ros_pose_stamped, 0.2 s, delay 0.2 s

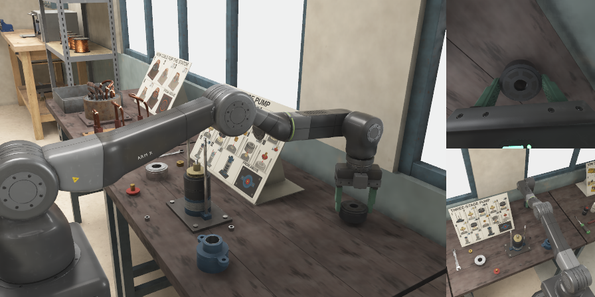R 840 -93 42, 0 -1 -100, 80 -60 1, 73. Base. Camera 32 -769 606, 47 80 -37, 86 -51 0
pose: {position: {x: 0.8404, y: -0.0934, z: 0.0417}, orientation: {x: 0.893, y: 0.450, z: 0.000, w: 0.003}}
gripper: {position: 0.0728}
base: {forward: 0.0000, left: 0.0000, turn_left: 0.000}

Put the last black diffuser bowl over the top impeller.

pose: {position: {x: 0.8155, y: -0.0770, z: 0.1051}, orientation: {x: 0.893, y: 0.450, z: -0.001, w: 0.003}}
gripper: {position: 0.0629}
base: {forward: 0.0000, left: -0.0001, turn_left: 0.000}
